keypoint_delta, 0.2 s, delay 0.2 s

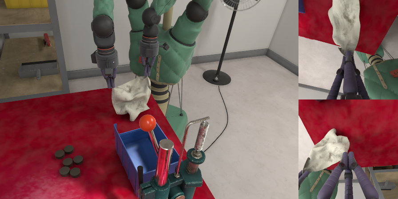R -120 560 828, 9 100 -3, -75 5 -66, 4. L 27 560 939, -1 99 -11, -88 4 47, 4. Camera 1442, 4 60 80, 100 -7 0

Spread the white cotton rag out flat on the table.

R510434464497499495502499503 L541434431495500510494500493
